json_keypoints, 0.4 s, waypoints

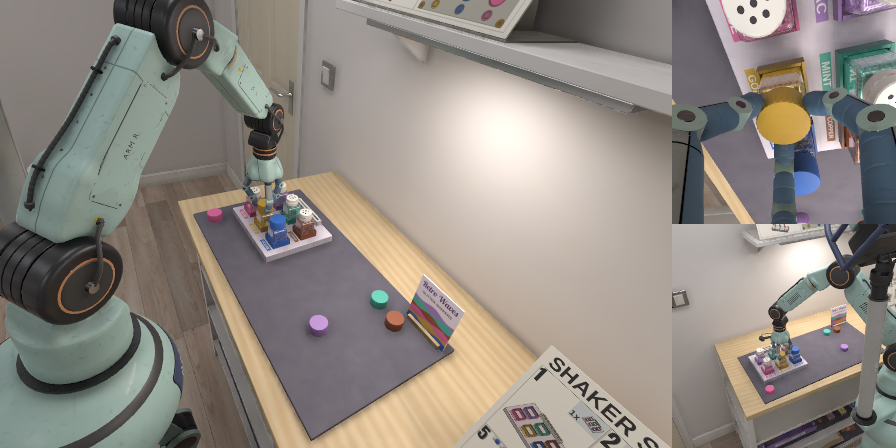R 425 295 110, 0 1 -100, 74 -67 -1, 36, tips 0 -26 146, 23 12 146, -23 13 145. Base. Camera 89 -485 685, 49 64 -60, 84 -54 10
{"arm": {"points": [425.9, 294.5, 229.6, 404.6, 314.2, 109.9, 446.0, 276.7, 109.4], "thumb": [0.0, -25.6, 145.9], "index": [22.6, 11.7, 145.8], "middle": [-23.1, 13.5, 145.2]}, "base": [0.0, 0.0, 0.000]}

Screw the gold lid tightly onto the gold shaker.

{"arm": {"points": [424.6, 294.2, 227.6, 426.2, 314.9, 107.7, 423.6, 274.2, 107.6], "thumb": [0.0, -9.7, 139.4], "index": [4.8, 1.3, 137.6], "middle": [-6.3, 0.9, 136.4]}, "base": [0.0, 0.1, 0.000]}
